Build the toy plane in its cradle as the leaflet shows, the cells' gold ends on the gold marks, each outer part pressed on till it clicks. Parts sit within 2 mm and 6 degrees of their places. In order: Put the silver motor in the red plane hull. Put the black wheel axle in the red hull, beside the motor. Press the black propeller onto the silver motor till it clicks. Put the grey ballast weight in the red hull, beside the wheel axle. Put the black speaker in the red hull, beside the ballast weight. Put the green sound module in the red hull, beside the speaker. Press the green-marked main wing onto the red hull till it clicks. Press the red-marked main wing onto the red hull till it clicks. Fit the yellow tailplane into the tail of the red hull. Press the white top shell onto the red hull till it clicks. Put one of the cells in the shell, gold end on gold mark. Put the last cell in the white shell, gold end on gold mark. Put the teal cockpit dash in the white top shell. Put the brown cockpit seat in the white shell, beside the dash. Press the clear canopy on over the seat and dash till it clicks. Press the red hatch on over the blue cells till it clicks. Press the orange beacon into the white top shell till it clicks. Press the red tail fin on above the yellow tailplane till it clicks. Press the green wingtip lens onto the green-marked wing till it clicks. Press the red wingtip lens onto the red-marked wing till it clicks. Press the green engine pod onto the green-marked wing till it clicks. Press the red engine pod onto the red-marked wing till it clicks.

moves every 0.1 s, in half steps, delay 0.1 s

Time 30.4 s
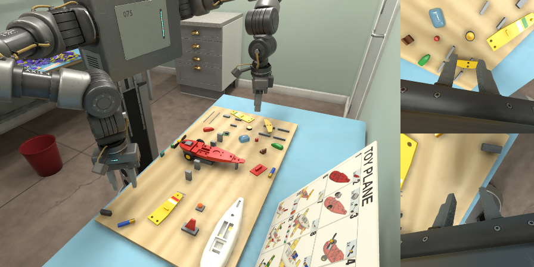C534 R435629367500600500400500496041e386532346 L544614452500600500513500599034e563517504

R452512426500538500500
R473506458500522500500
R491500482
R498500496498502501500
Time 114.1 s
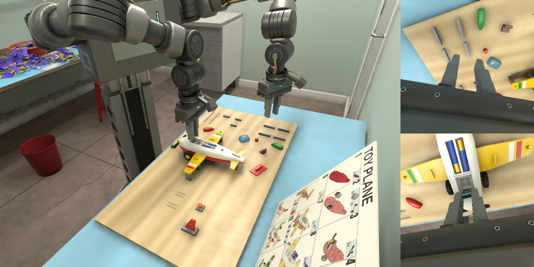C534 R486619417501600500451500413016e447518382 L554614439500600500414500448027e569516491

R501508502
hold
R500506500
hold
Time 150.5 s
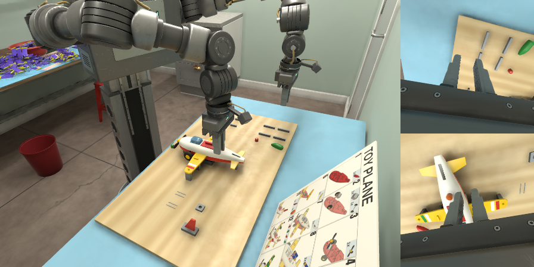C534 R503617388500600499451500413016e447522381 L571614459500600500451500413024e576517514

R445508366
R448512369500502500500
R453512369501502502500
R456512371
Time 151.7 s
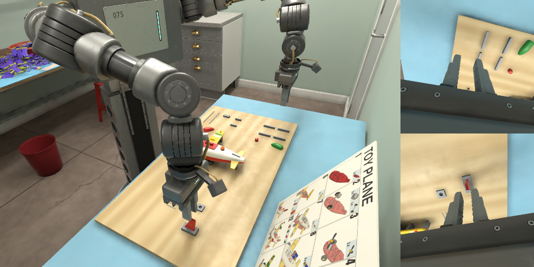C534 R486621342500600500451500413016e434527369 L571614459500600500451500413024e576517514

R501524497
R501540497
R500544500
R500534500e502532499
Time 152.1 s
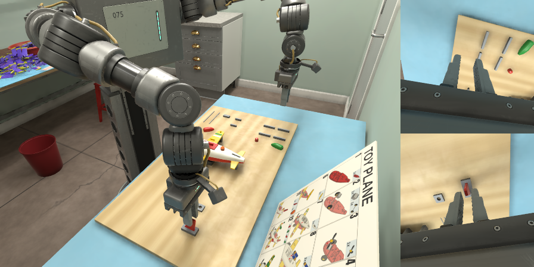C534 R486628342500600500451500413016e436533370 L571614459500600500451500413024e576517514

R500520500e496524497 Le501498497
Re499516498
R500500500
R499506503500500500500
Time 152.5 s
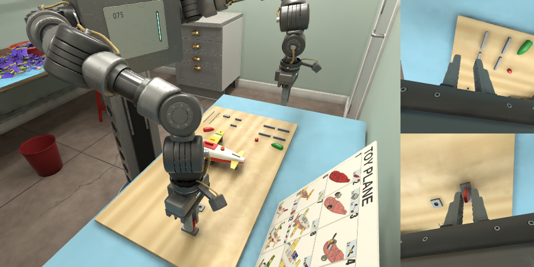C534 R486631342500600500451500413016e436537370 L571614459500600500451500413024e575518514

hold
hold
R498500501500500500484
hold
hold
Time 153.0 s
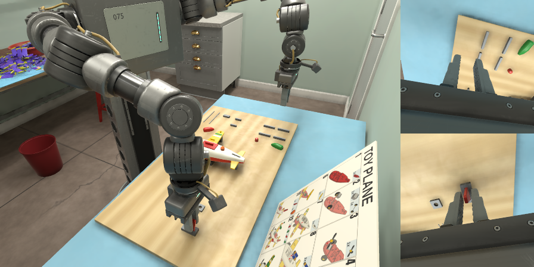C534 R486631342500600500451500413016e435536370 L571614459500600500451500413024e575517514

hold
hold
hold
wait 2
R500478500
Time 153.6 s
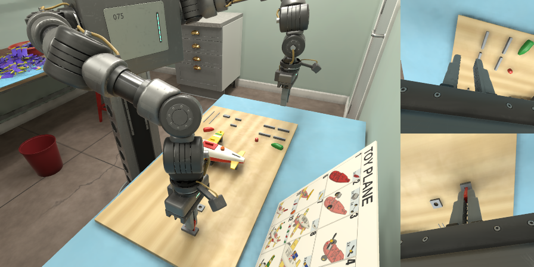C534 R486631342500600500451500413004e435536370 L571614459500600500451500413024e575517514

R502452504
R512424518
R524414544
R542438575
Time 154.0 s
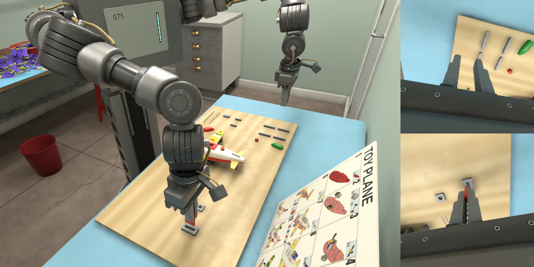C534 R488620344500600500451500413004e434527370 L571614459500600500451500413024e575517514

R560474600
R572496614
R576500616500498500500
R575498619
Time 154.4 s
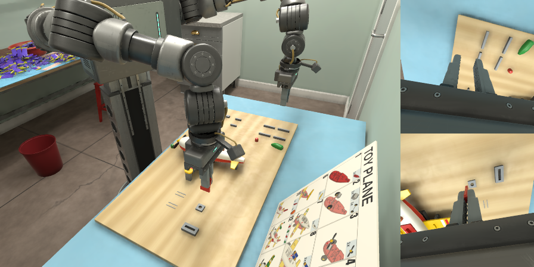C534 R500614365500600500451500413004e444525378 L571614459500600500451500413024e575517514

R572496618
R572496614
R566496603500498500500
R548500572
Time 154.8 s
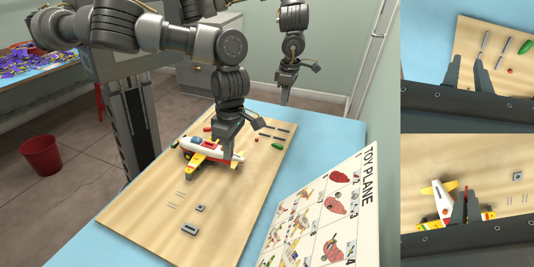C534 R515614389500600499451499413004e458526393 L571614459500600500451500413024e575517514

R527502542
R511502517
R502500504502500499500
hold
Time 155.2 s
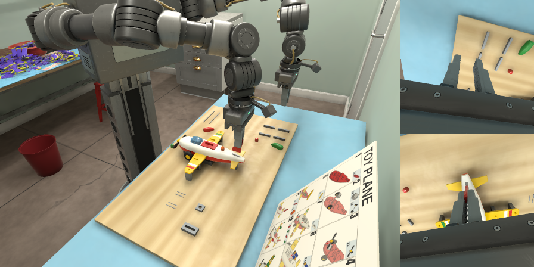C534 R521614397500600499452499412004e461527398 L571614459500600500451500413024e575517514

hold
R500504500
R500510500
R500514500
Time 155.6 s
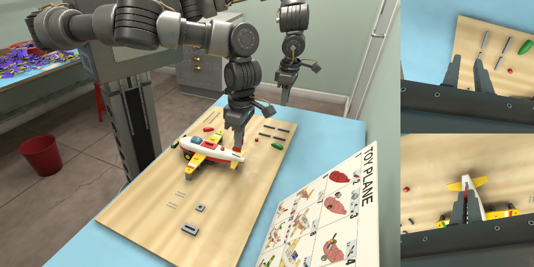C534 R521614397500600500452500412004e461528398 L571614459500600500451500413024e575517514

R500512500
R500508500
hold
hold
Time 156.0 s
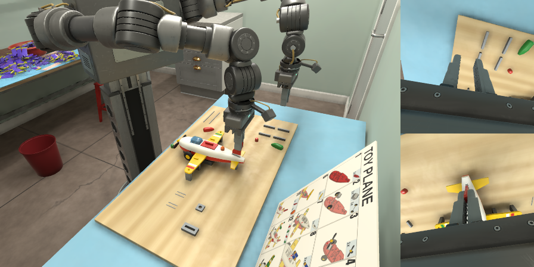C534 R521617397500600500452500412004e462529398 L571614459500600500451500413024e575517514

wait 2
R500500500498500501500
R500504500
R500508500
R500510500
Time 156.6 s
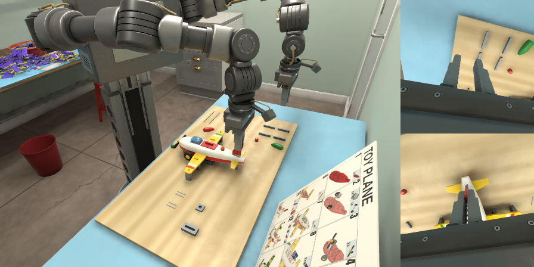C534 R521617397500600499452499412004e462530399 L571614459500600500451500413024e575517514

R500510500
R498508501
R498508501
R498508501
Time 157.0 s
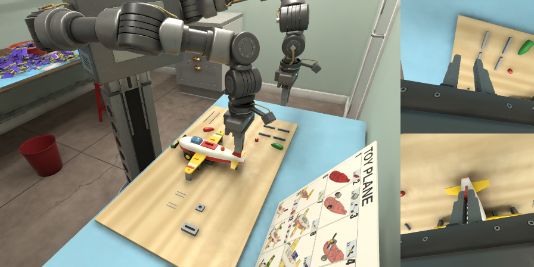C534 R521619397500600499452499412004e462531398 L571614459500600500451500413024e575517514

hold
hold
R500504500
hold
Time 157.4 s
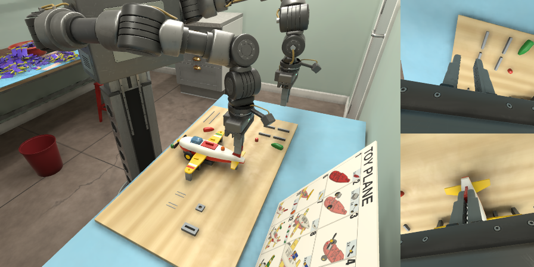C534 R521620397500600499452499412004e462531398 L571614459500600500451500413024e575517514

hold
hold
R500504500500500500514
R500502500500500500511
hold
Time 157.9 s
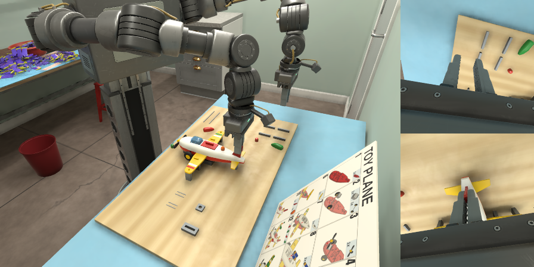C534 R521620397500600500452500412004e462531398 L571614459500600500451500413024e575517514

hold
R501488502
R501464502
R498452501
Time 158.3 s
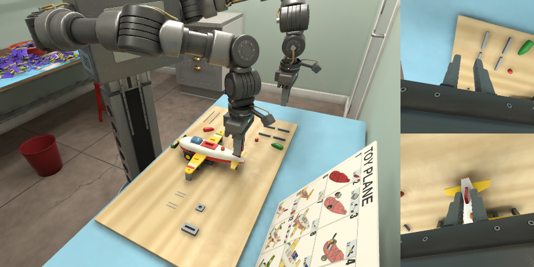C534 R521619398500600500452499412015e462529398 L571614459500600500451500413024e575517514

R498458501
R488472504
R471488513e476470472
R443496528500500500509e460470451
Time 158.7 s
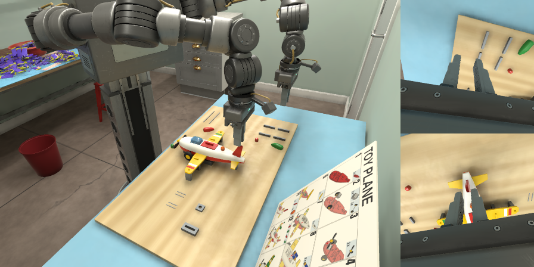C534 R519611398500600499452499412015e459524396 L571614459500600500451500413024e575517514

R412500547e448478437
R392500560e441474436
R379502567500502500500e445472448
R377506568e455486458
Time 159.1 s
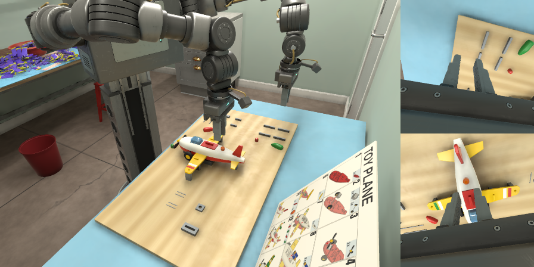C534 R501611408500600499452499412024e448518384 L571614459500600500451500413024e575518514

R379512567e466502466
R384530564e479518473
R388554562e497540486
R409572551
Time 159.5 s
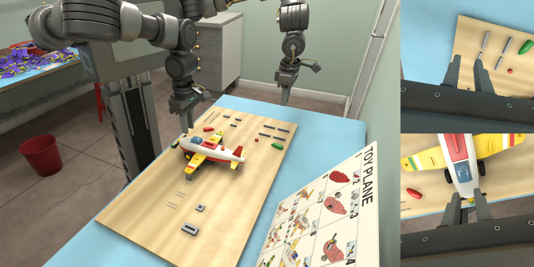C534 R476616422501600499451499413024e444521378 L571614459500600500451500413024e575518514

R441578534503500501500
R470566516
R489540506
R499520503
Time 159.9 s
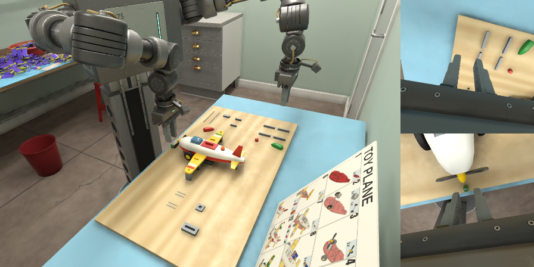C534 R465630428500600500451500413024e445533378 L571614459500600500451500413024e575518514

hold
hold
hold
hold
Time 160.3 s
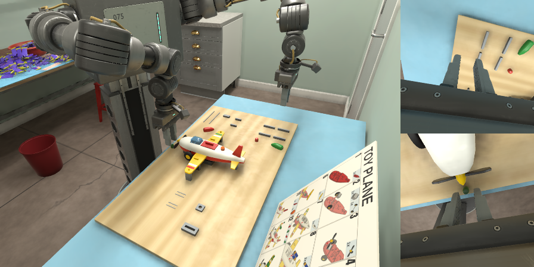C534 R465631428500600500451500413024e446534378 L571614459500600500451500413024e575518514

R500506500
R502514504
R502522504
R501524502
R500520500
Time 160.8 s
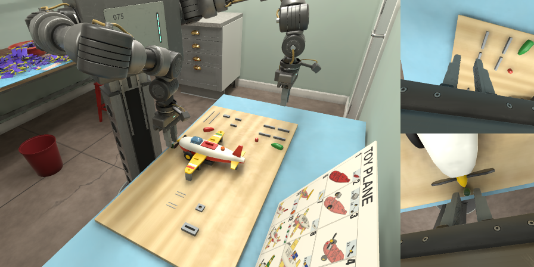C534 R466635429500600500451500413024e446538379 L571614459500600500451500413024e575518514

R501512502
hold
hold
R500500500498500501483
